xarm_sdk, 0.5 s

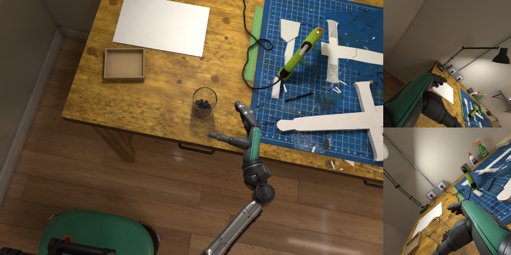R 556 -414 102, 48 85 -20, 87 -49 1, 96, tips 15 -12 123, 21 106 124, 4 106 125, -13 107 122, -28 104 102. L 498 118 337, 34 -93 -12, -92 -35 18, 96, tips 15 12 123, 21 -106 124, 4 -106 125, -13 -107 122, -28 -104 102. Camera 283 -316 848, 30 -1 -95, 18 -98 7
right.set_servo_cartesian([556.2, -413.6, 102.5, 177.7, -78.3, 62.9])
right.set_gripper_position(850)
right.move_thumb(15.0, -12.0, 123.1)
right.move_index(21.1, 105.7, 124.2)
right.move_middle(4.0, 106.2, 125.3)
right.move_ring(-12.5, 106.7, 121.6)
right.move_little(-28.1, 104.4, 102.2)
left.set_servo_cartesian([498.1, 117.8, 337.2, 124.6, -77.4, -14.1])
left.set_gripper_position(850)
left.move_thumb(15.0, 12.0, 123.1)
left.move_index(21.1, -105.6, 124.2)
left.move_middle(4.0, -106.2, 125.3)
left.move_ring(-12.6, -106.9, 121.5)
left.move_little(-28.1, -104.4, 102.2)

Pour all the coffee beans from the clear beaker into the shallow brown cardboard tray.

right.set_servo_cartesian([584.0, -389.5, 81.6, 177.9, -78.3, 62.7])
right.move_thumb(14.9, -11.9, 123.1)
left.set_servo_cartesian([498.2, 117.9, 337.1, 124.6, -77.4, -14.1])
